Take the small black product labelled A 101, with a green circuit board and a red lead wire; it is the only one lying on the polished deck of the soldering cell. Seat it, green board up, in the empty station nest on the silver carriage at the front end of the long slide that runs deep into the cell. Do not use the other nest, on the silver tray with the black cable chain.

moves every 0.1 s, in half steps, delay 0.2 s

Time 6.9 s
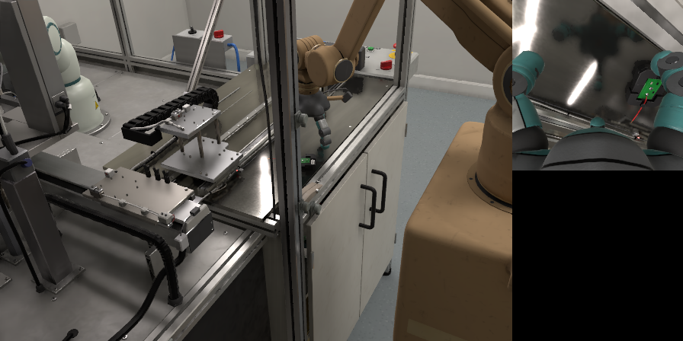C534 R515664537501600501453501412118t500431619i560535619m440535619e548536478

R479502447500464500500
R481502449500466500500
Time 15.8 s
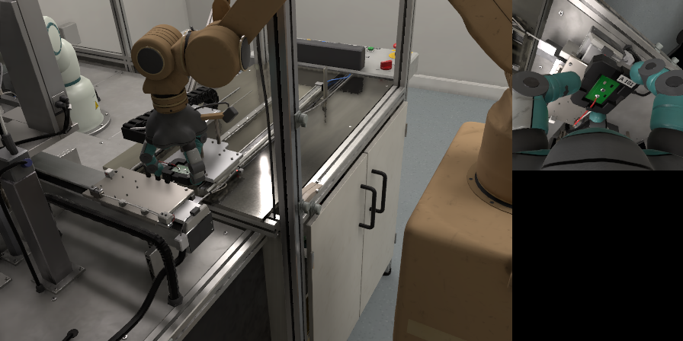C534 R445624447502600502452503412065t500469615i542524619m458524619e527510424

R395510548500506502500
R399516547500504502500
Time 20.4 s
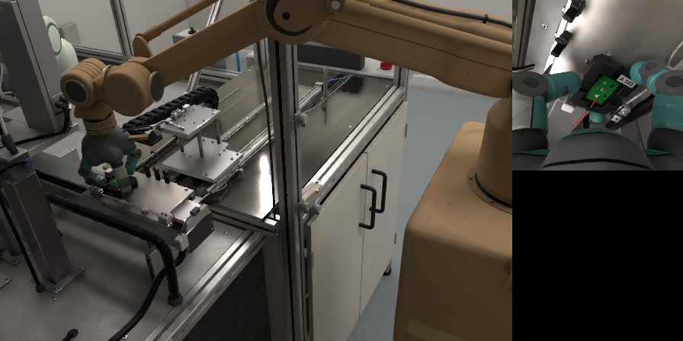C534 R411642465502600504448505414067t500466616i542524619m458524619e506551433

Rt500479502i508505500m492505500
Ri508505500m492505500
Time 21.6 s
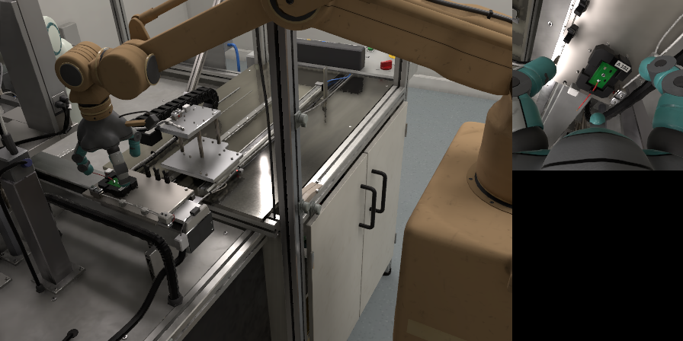C534 R413628464502600504448505414095t500442620i550529620m450529620e508542432

R555446475
R551460477
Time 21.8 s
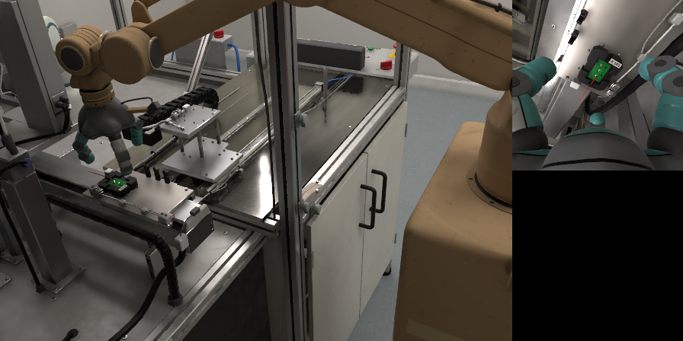C534 R417623462502600504448505414095t500442620i550529620m450529620e512532430

R543472482
R529482488
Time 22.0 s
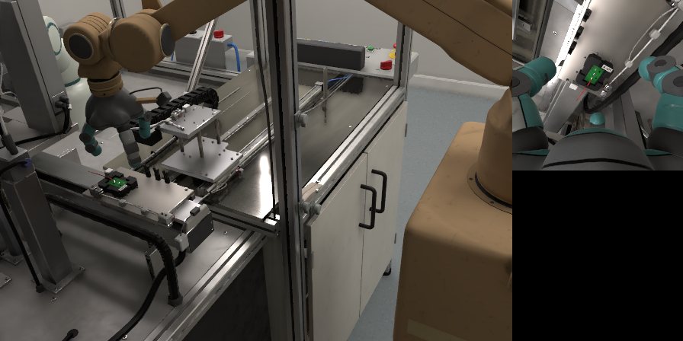C534 R423618460502600505448505414095t500442620i550529620m450529620e517525429

R518488493
hold
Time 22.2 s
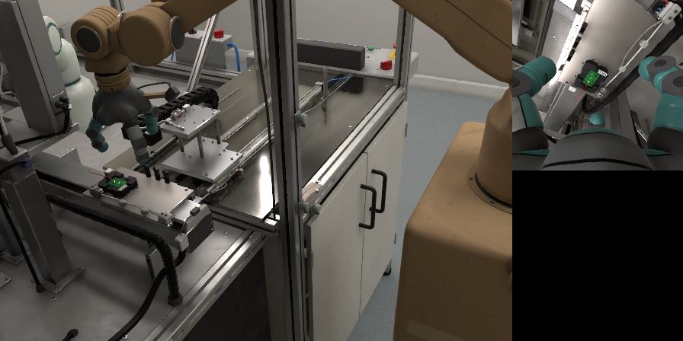C534 R426616458502600504448505414095t500442620i550529620m450529620e519521428

hold
R500500500
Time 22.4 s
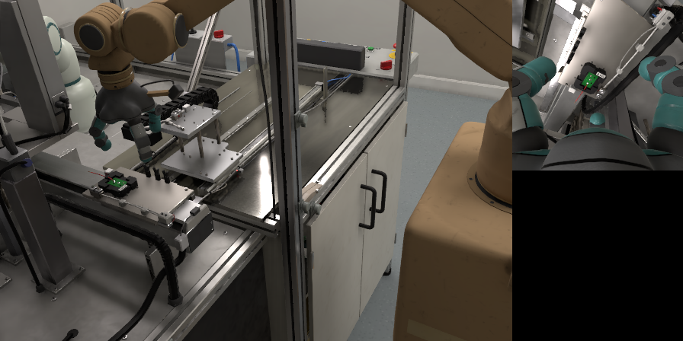C534 R427616458502600504448505414095t500442620i550529620m450529620e520520428

hold
hold
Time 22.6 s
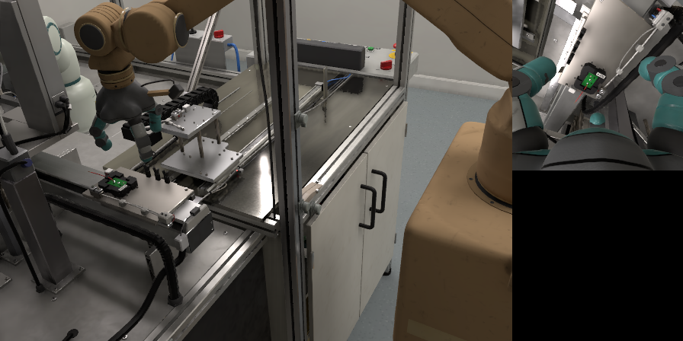C534 R427616458502600504448505414095t500442620i550529620m450529620e520520428

hold
hold
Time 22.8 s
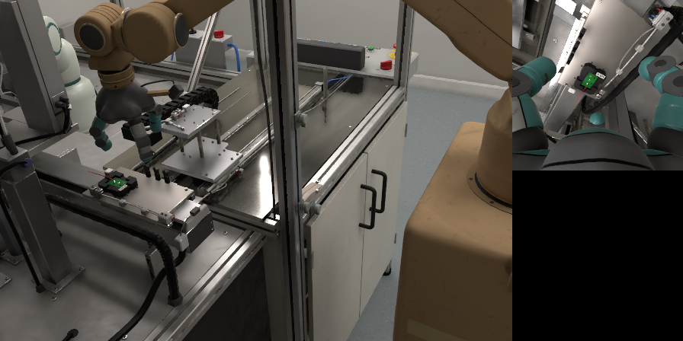C534 R427616458503600504448505414095t500442620i550529620m450529620e520520428

hold
hold
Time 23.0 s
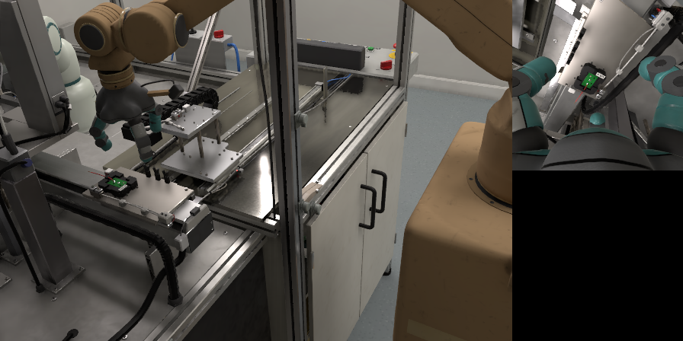C534 R427616458503600504448505414095t500442620i550529620m450529620e520520428

hold
hold
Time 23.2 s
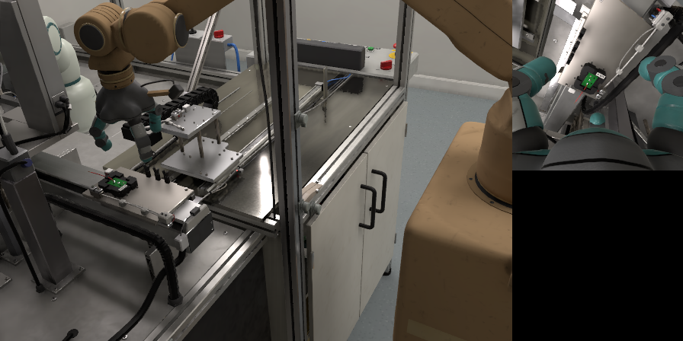C534 R427616458503600504448505414095t500442620i550529620m450529620e520520428

done
